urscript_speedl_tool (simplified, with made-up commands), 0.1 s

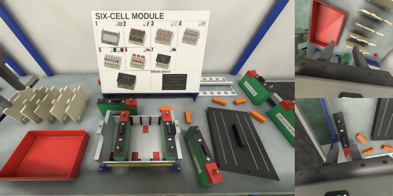R 533 297 214, 0 100 0, -100 0 0, 30. L -342 215 202, 0 100 0, -15 0 99, 50. Base. Head 0 49. Camera 432, 0 75 66, 100 0 0

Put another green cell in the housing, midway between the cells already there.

right: speedl(in_tool([0.000, -0.002, 0.079, 0.00, 0.00, 0.00]), a=5)
right: rq_move(186)
left: speedl(in_tool([0.000, 0.000, 0.000, 0.00, 0.00, 0.00]), a=5)
left: rq_move(140)
set_base([0.000, 0.000, 0.00])
set_head([0.00, 0.00])
